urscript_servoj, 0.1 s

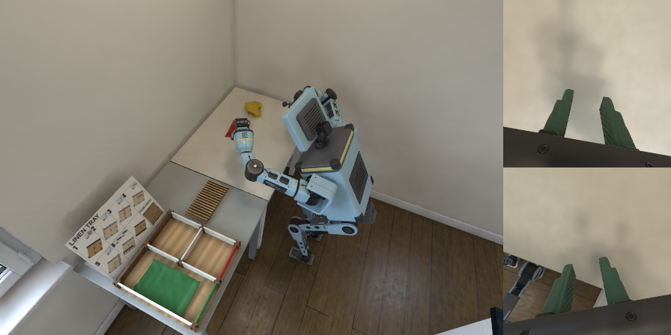R joints 140 63 -72 128 104 -105 27, 419 -279 982, 21 0 -98, 62 -77 13, 32. L joints 133 12 -81 66 -89 102 -33, 616 68 927, 3 1 -100, -100 -4 -3, 35. Torso joints 281. Base. Camera 50 1141 2191, 26 -59 -77, -89 -45 4
servoj([2.4380, 1.1066, -1.2582, 2.2261, 1.8109, -1.8365, 0.4651]) # right
rq_move(181) # right
servoj([2.3172, 0.2172, -1.4159, 1.1576, -1.5482, 1.7796, -0.5807]) # left
rq_move(174) # left
set_torso([0.281])
set_base([0.000, 0.000, 0.0000])

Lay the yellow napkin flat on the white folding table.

servoj([2.4277, 1.1244, -1.2559, 2.2192, 1.7829, -1.8323, 0.4060]) # right
servoj([2.3167, 0.2589, -1.4093, 1.2374, -1.5594, 1.7580, -0.5625]) # left
set_base([0.000, 0.000, 0.0001])
